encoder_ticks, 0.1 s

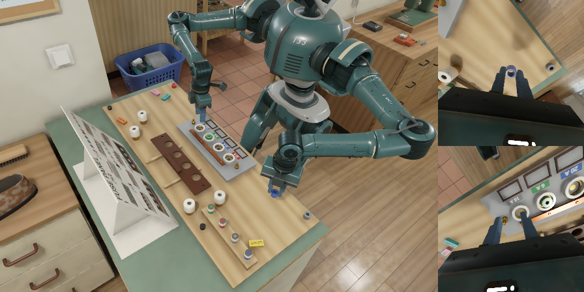R joints 81 38 -92 114 -100 86 -89, 393 -117 82, 1 0 -100, 25 97 0, 40. L joints 94 69 -104 112 -93 80 -106, 406 324 97, 0 0 -100, -51 86 0, 23. Torso joints 430. Base. Camera 910 639 873, -44 -53 -73, -80 59 5
2969,2479,1002,3346,912,3025,1035,40,3112,2835,868,3328,991,2958,839,23,430,0,0,2048

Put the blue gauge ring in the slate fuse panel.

2973,2605,989,3407,910,3006,1000,40,3123,2745,858,3354,998,2952,953,9,430,0,0,2048
